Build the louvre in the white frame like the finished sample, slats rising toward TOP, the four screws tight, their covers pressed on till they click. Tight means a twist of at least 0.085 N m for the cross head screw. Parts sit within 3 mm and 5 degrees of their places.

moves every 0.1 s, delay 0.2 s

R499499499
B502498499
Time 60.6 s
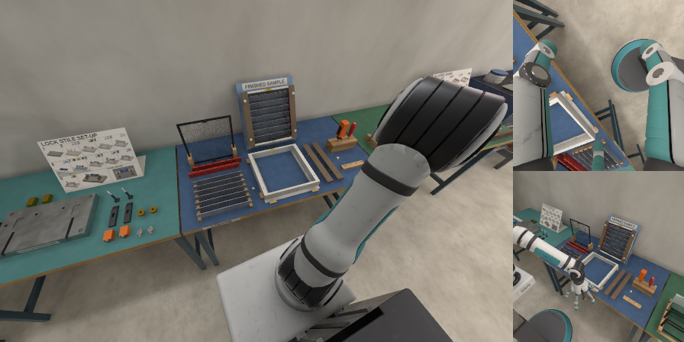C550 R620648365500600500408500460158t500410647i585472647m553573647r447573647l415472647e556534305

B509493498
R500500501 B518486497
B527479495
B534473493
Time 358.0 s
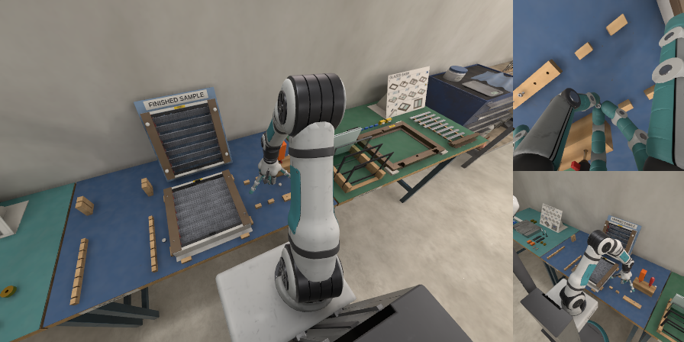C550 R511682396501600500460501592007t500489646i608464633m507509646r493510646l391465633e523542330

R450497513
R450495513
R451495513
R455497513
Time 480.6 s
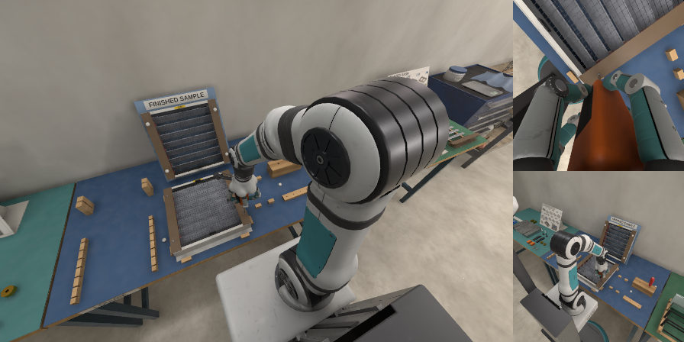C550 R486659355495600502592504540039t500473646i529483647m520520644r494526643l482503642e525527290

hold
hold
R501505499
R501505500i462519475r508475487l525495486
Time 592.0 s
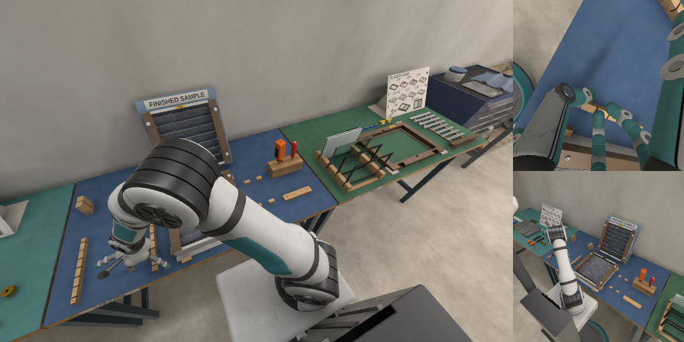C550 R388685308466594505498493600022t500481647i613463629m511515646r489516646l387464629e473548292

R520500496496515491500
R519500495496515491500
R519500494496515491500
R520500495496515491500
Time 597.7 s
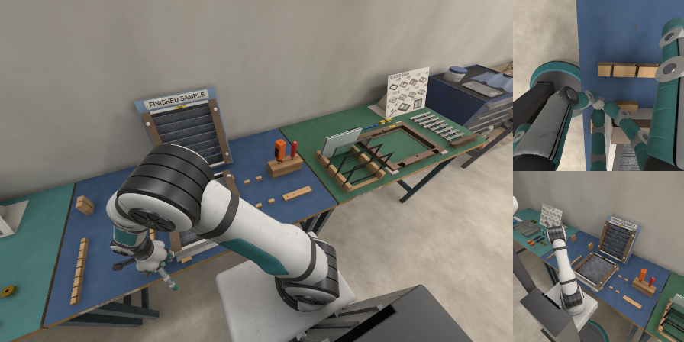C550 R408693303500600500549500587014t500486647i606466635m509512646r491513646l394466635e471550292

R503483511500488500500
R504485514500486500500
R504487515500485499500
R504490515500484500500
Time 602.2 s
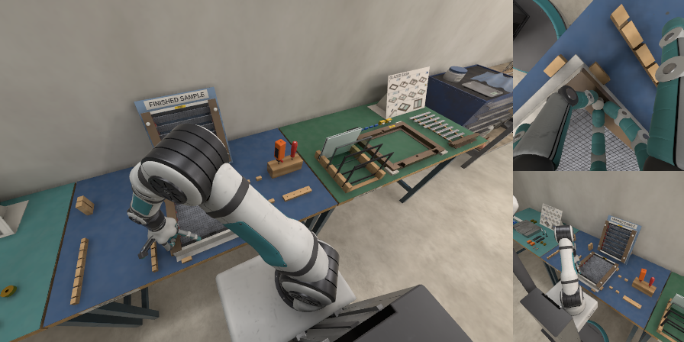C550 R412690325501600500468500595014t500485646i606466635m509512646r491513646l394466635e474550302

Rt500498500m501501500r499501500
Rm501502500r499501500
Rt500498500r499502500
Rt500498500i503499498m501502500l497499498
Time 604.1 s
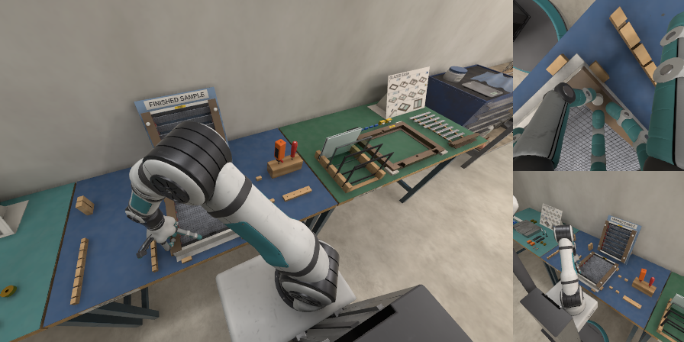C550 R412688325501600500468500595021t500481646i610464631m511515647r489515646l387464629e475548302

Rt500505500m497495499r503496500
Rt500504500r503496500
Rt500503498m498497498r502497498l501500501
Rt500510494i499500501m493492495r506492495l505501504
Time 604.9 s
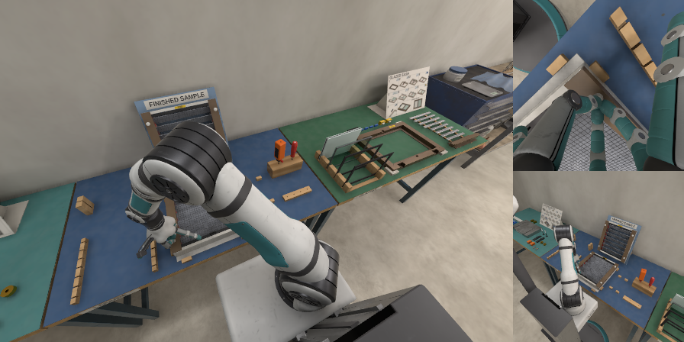C550 R412688325501600500468500595001t500493644i610464631m506506645r493507646l389463631e475548302

R501500500t500510494i494502505m492492494r508492493l506502505
R501501500t500507495i494502504m493493494r507493494l506502505
R501502500t500506496i494502505m494494495r506494495l506502505
Rt500495503i509497492m500503502r500502502l492497493
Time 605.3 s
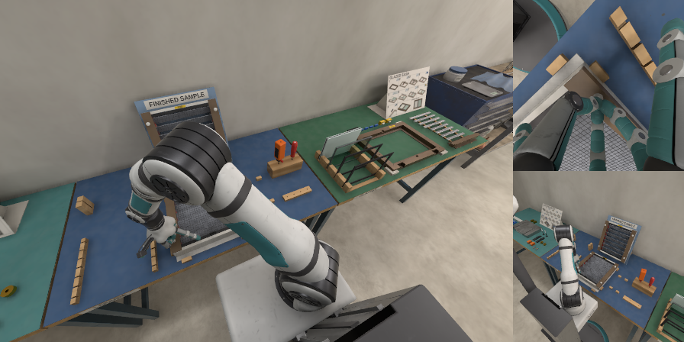C550 R412688325501600500468500595000t500495643i605466636m506505645r494506645l395466636e475548302

R502502499t500495503i509497492r500503502l492498494
R502503499i510496491m500503501l490497492
R502505499t500501499i503499497m497499498r503500499l496499496
R502505499t500505497i496501504m495496496r504497497l502500501
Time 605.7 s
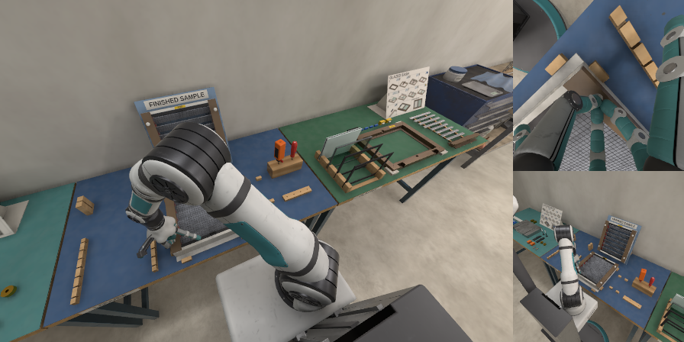C550 R412689325500600500468500595002t500492645i609465633m507507646r493506646l391465633e475549302

R502506498t500505497i494502505m496497497r504498498l506502505
Rt500506497i494502505m496497498l506502505
Ri494502505m496497498r505497498
Rt500507496i494502504m495496497r505496497
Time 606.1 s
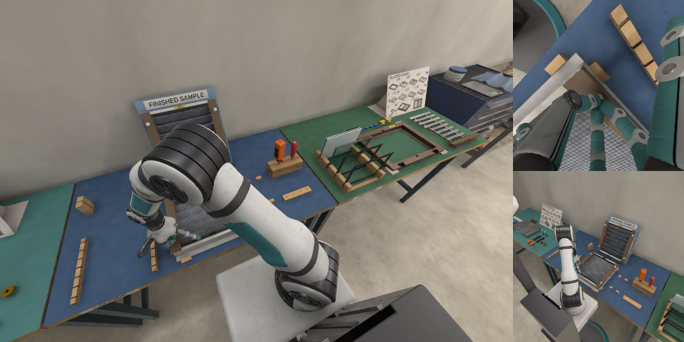C550 R412689325500600500468500595002t500492645i607465635m506506645r493506645l396466637e474549302

Rt500508496i494502504r505495497l499500500
Rt500509495i496501503m494495496r506495497
Ri494502503l501500500
R502505499t500507496i495502503m495495497l503501502
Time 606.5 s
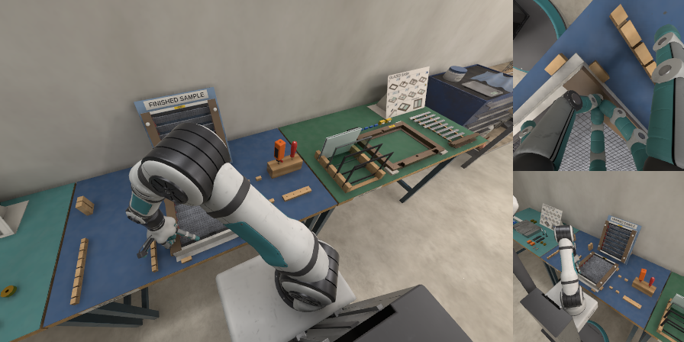C550 R412689325500600500468500595001t500492646i600468640m506506645r493506645l398467639e474549302

R502503499i497501502m495496497r505496497l505502503
R502501499t500506496i496502502m496497497l506502504
R502498499t500505497i496501502r504497498
R502496499t500504498i498501501m497498498r504498499l504501502
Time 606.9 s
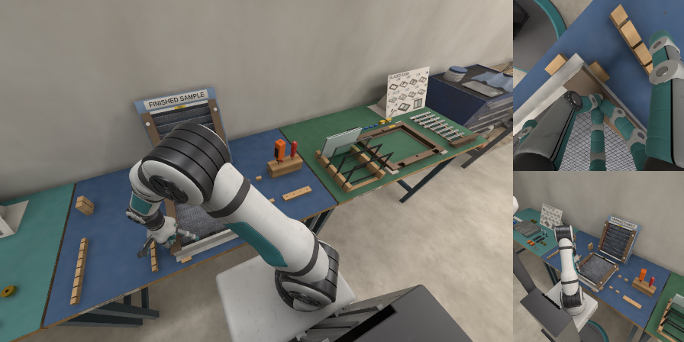C550 R412689325501600500468500595001t500492646i596469642m506506646r493506645l402468641e474549302

R502496499i498500500r503499499l501500500
Rt500497502i517494488m500502501r501502501l484495488
Rl484495489
Rm499502501r501502501l484495488
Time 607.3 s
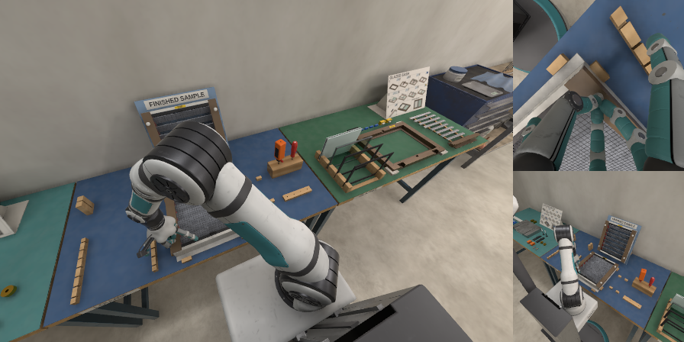C550 R413688325501600500468500595000t500493645i592470644m506506646r494506645l406469643e475548302

Rt500497500i509497493m500503500r500503500
Rt500494500i506498495m502505500r498505500
Rt500491500i504499497m504507500r496507500l498499498
hold
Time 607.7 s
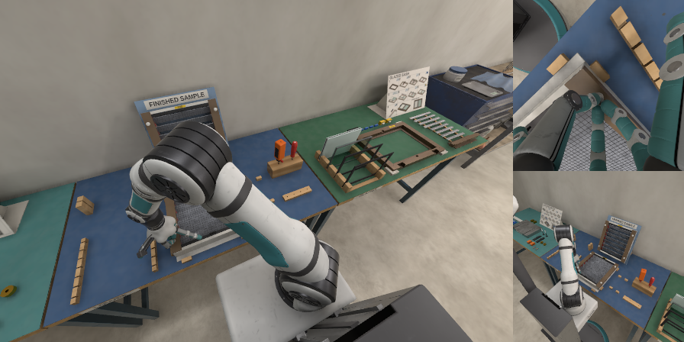C550 R413688325501600500468500595006t500490646i610464631m507509647r493508646l389464631e475548302

hold
Rm501502500
hold
hold
hold
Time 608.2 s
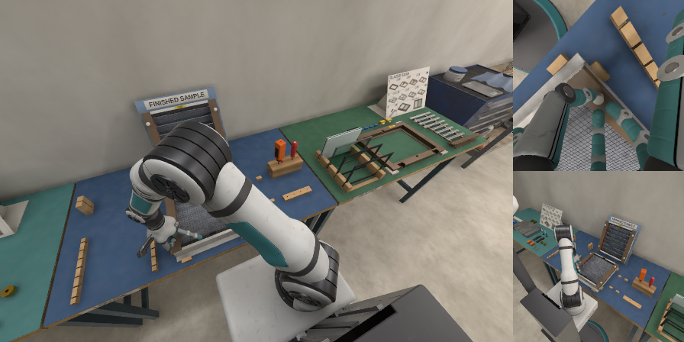C550 R413688325501600500468500595021t500481646i613463629m511515647r489515647l387463629e475548302

hold
R501500499
R501501499
R501502500
R501503500
R501503500
R501502500
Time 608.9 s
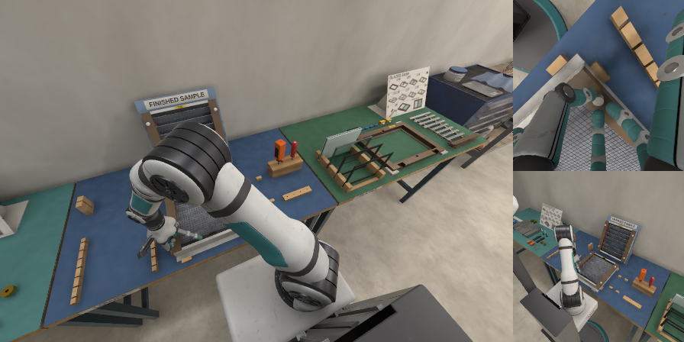C550 R413689325501600500468500595021t500481646i613463629m511515647r489515647l387463629e475549302

R502501500
hold
hold
R501499499
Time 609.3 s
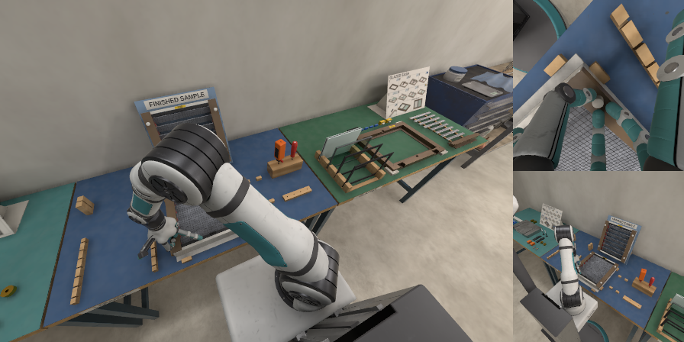C550 R413690325501600500468500595021t500481646i613463629m511515647r489515647l387463629e474549302

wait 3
Rt500503500m498497500r502497500
Rt500502499i499500501m499498499r501498499l501500501
Rt500502499i498501502m499498499r501498499l502501502
Rt500502500i500501500m499498500r501498500l500501500
Rt500501500i499500500m499499500r501499500l501500500
Ri499500501l501500501
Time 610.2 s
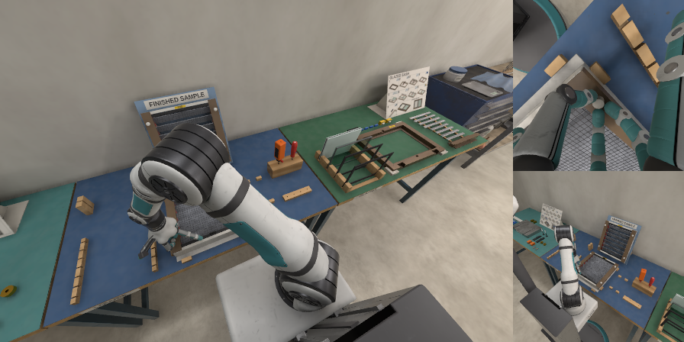C550 R413690325501600500468500595016t500484646i612464630m510513646r490513646l388464630e474549302

Rt500501499i496501503m499499499r501499499l504501503
Ri496501504l504501504
hold
Rt500501500i497501502l503501502
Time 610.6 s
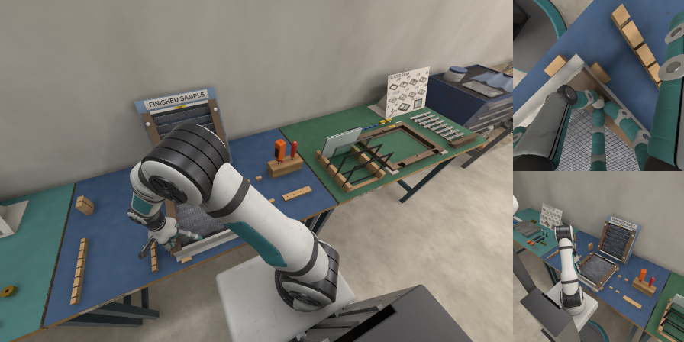C550 R413690325501600500468500595014t500485646i610464632m509512646r491512646l390464632e474549302

Ri500501500l500501500
Ri501500499l499500499
Ri499500501l501500501
hold
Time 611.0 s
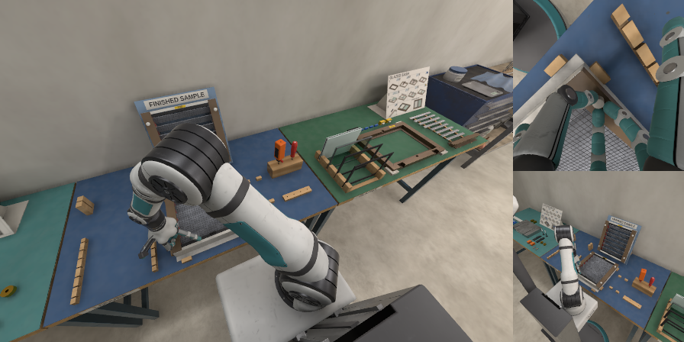C550 R413690325501600500468500595014t500485646i607466634m509512646r491512646l393465634e474549302

hold
R501498499i499500500l501500500
Ri501500499l499500499
R501497500i501500499l500500499
Ri500501500
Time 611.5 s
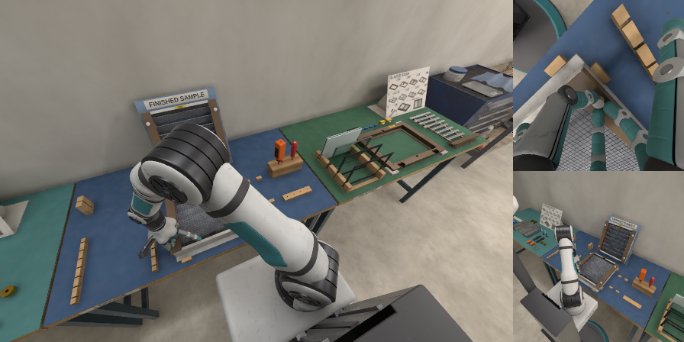C550 R413690325501600500468500595014t500485646i605466636m509512646r491512646l395465636e474549302

Ri499500501l500500501
R502498499
Rt500499501i507497494m500501501r500501501l493498494
Rt500500501m500501500r500501500l494498495
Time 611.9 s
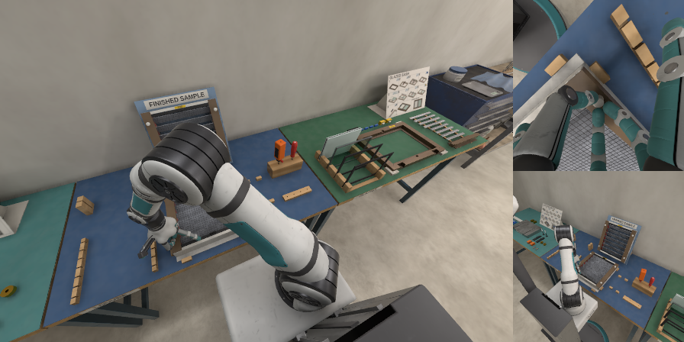C550 R413690325501600500468500595013t500486646i606466635m509512645r491512646l394465635e474549302

Rt500501500i503499497m499500500r501500500l497499498
Rt500495502m503505502r497505502
R501498500t500467508i500501500m520527508r480527508l501500501
R501495500t500436505i503500498m534547506r467545506l498500498
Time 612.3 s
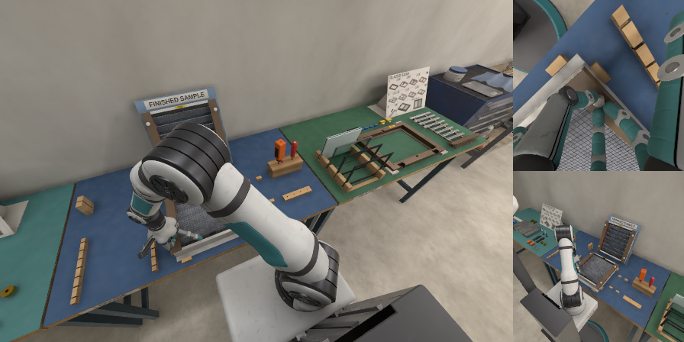C550 R413689325501600500468500595014t500486646i611464631m509512646r492512646l388464630e475549302

R501491499t500435499i503499497m536549501r464549501
R501486499m527536495r473536495
R501481500t500478493m517522493r483524493l497499497
R502476500r491512495l498499498
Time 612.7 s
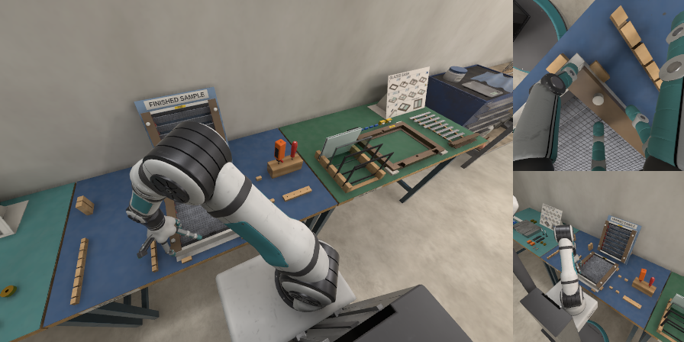C550 R413688325500600500468500595112t500431654i613464629m536550654r465549654l389464631e476548301

R504473499t500496498i502499498m504506497
R507468497i502499498l497499497
R511463496
R513459495i504499496
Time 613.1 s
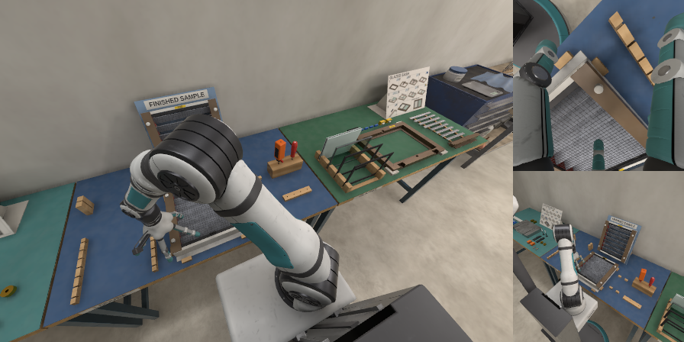C550 R413678325500600500468500595158t500410647i609464633m553572647r448572647l390464632e481543300

R514457495
R515457494
R515458495
R515458495
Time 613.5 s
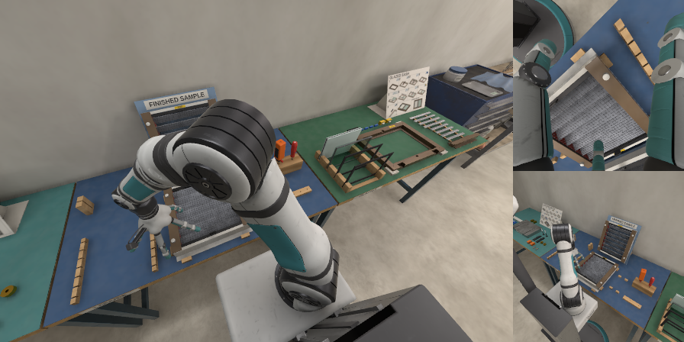C550 R418662323500600500468500595158t500409647i609464633m553573647r447572647l389464631e493536295

R515458496
R513462497
R510471497
R505482498
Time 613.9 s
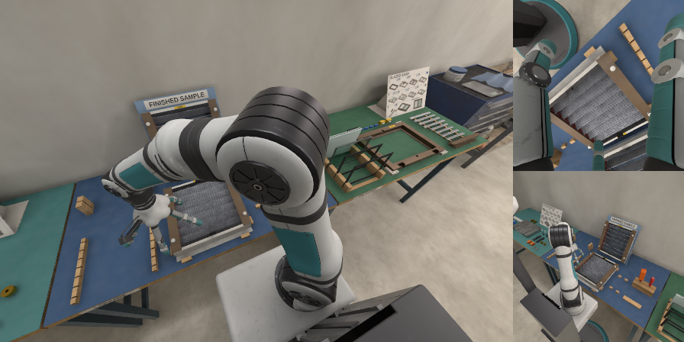C550 R424644321500600500468500595158t500409647i609465633m553573647r447573647l389464631e506530290

R502492499
hold
hold
hold
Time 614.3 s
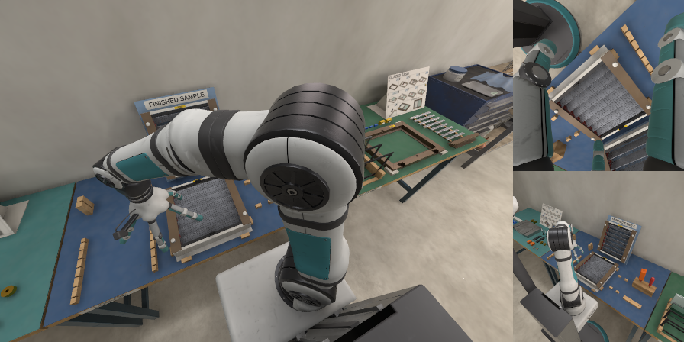C550 R426635320500600500468500595158t500409647i609465633m553573647r447573647l389464631e512528288

hold
hold
hold
hold
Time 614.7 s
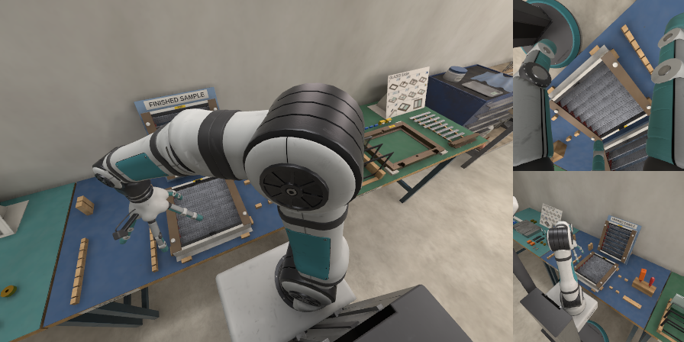C550 R426635320501600500468500595158t500409647i609465633m553573647r447573647l389464631e512528288

hold
hold
hold
hold
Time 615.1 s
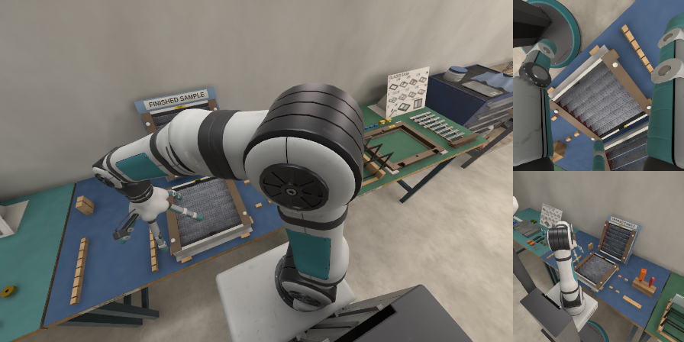C550 R426635320501600500468500595158t500409647i609465633m553573647r447573647l389464631e512528288

done
